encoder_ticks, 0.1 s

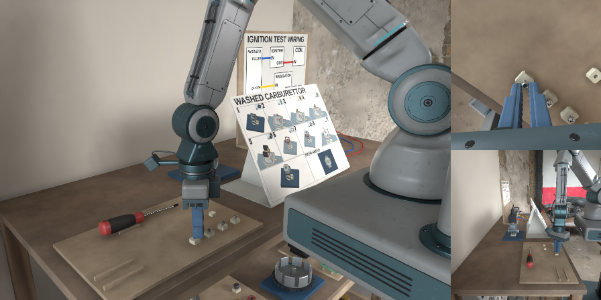R joints -28 41 22 126 -44 21 34, 329 293 36, 0 0 -100, 81 -59 0, 8. Torso joints 613. Base. Camera -223 633 407, 77 -57 -30, -60 -80 0
1727,2515,2302,3480,1542,2286,2435,8,613,0,0,2048

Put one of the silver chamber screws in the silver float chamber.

1780,2475,2357,3481,1583,2336,2387,0,614,0,0,2048
